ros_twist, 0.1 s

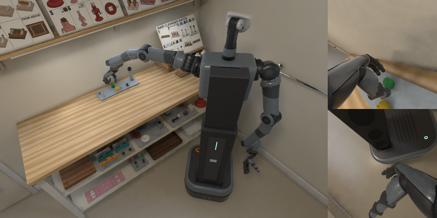R -119 -299 467, -80 -39 -46, 23 52 -82, 96, tips 17 -13 122, 29 106 123, 6 107 125, -18 107 121. L 260 893 925, 0 0 -100, 20 -98 0, 48, tips 17 -14 124, 26 -79 125, 6 -79 124, -13 -40 67. Base. Camera -935 98 1896, 68 20 -70, 21 -97 -8

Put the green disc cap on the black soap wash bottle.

right_twist: {linear: {x: 0.000, y: 0.000, z: 0.000}, angular: {x: 0.00, y: 0.00, z: 0.00}}
right_gripper: {position: 0.096}
right_thumb: {thumb_x: 0.000, thumb_y: 0.000, thumb_z: 0.000}
right_index: {index_x: 0.000, index_y: 0.000, index_z: 0.000}
right_middle: {middle_x: 0.000, middle_y: 0.000, middle_z: 0.000}
right_ring: {ring_x: 0.000, ring_y: 0.000, ring_z: 0.000}
left_twist: {linear: {x: 0.003, y: -0.003, z: -0.011}, angular: {x: 0.00, y: 0.00, z: 0.00}}
left_gripper: {position: 0.048}
left_thumb: {thumb_x: 0.000, thumb_y: 0.000, thumb_z: 0.000}
left_index: {index_x: 0.000, index_y: 0.000, index_z: 0.000}
left_middle: {middle_x: 0.000, middle_y: 0.000, middle_z: 0.000}
left_ring: {ring_x: 0.000, ring_y: 0.000, ring_z: 0.000}
cmd_vel: {linear: {x: 0.000, y: 0.000}, angular: {z: 0.00}}
